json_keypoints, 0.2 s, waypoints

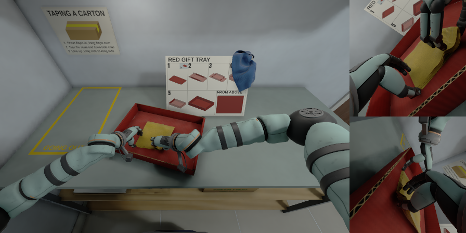R 476 63 807, 34 14 -93, 28 93 24, 25, tips 13 21 104, 18 59 105, 4 59 105. L 512 170 802, 21 -7 -97, -92 31 -22, 43, tips 12 -11 105, 17 -68 105, 3 -67 105. Base. Head 0 36. Camera 177 1 1314, 68 0 -73, 0 -100 0
{"right": {"points": [436.0, 46.4, 918.8, 469.9, 42.5, 801.5, 482.6, 84.5, 812.6], "thumb": [12.6, 20.9, 104.3], "index": [18.0, 58.9, 105.2], "middle": [3.6, 58.5, 104.8]}, "left": {"points": [487.1, 178.9, 918.8, 483.1, 180.0, 794.8, 541.7, 160.3, 808.9], "thumb": [12.4, -11.4, 104.7], "index": [17.5, -67.7, 105.0], "middle": [3.2, -67.2, 105.0]}, "base": [0.0, 0.0, 0.000], "head": [0.001, 0.629]}

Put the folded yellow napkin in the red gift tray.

{"right": {"points": [436.4, 46.4, 918.7, 470.3, 42.8, 801.4, 482.9, 84.4, 812.4], "thumb": [12.8, 20.0, 104.4], "index": [18.0, 57.9, 105.1], "middle": [3.6, 57.7, 105.6]}, "left": {"points": [487.0, 178.9, 916.7, 482.3, 180.2, 792.4, 542.8, 159.9, 807.2], "thumb": [13.4, -9.4, 104.7], "index": [17.5, -67.8, 105.0], "middle": [3.2, -67.3, 105.0]}, "head": [0.003, 0.631]}
